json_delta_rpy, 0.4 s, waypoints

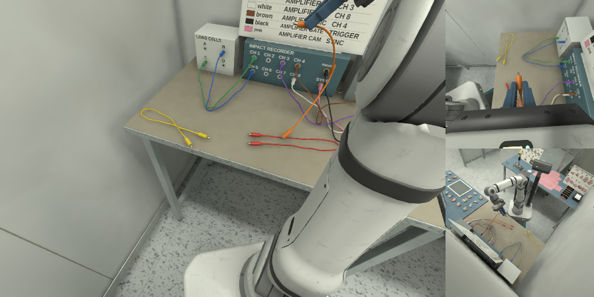R 449 -132 317, 29 55 -78, 89 -46 1, 11. Base. Head -10 49. Camera 0 136 475, 64 -11 -76, -17 -98 0

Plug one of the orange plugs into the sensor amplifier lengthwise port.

{"arm": {"position": {"x": -40.0, "y": -87.0, "z": 44.4}, "rotation": {"roll": -0.5, "pitch": -0.1, "yaw": -29.5}, "grip": 0.00}, "base": {"forward": -0.6, "left": 0.0, "turn_left": 0.0}, "head": {"pan": 0.2, "tilt": 0.0}}
